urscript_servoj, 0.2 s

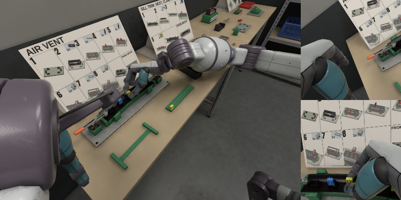R joints 107 19 -70 104 45 -63 93, 758 243 61, -5 65 -76, 100 7 -1, 1, tips 22 43 153, 24 73 155, 9 55 79. L joints 14 82 51 121 77 -88 34, 580 531 184, 0 0 -100, -99 -17 0, 83, tips 21 14 152, 22 -126 154, 9 -54 93. Torso joints 280. Camera 353 483 493, 52 -46 -72, -66 -75 0
servoj([1.8739, 0.3320, -1.2245, 1.8093, 0.7894, -1.1082, 1.6155]) # right
rq_move(253) # right
set_thumb([0.022, 0.043, 0.153]) # right
set_index([0.024, 0.073, 0.155]) # right
set_middle([0.009, 0.055, 0.079]) # right
servoj([0.2365, 1.4370, 0.8936, 2.1197, 1.3448, -1.5280, 0.5866]) # left
rq_move(77) # left
set_thumb([0.021, 0.014, 0.152]) # left
set_index([0.022, -0.126, 0.154]) # left
set_middle([0.009, -0.054, 0.093]) # left
set_torso([0.280])

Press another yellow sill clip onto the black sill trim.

rq_move(251) # right
set_thumb([0.022, 0.041, 0.153]) # right
set_index([0.024, 0.074, 0.155]) # right
set_thumb([0.021, 0.013, 0.152]) # left
set_index([0.021, -0.129, 0.153]) # left
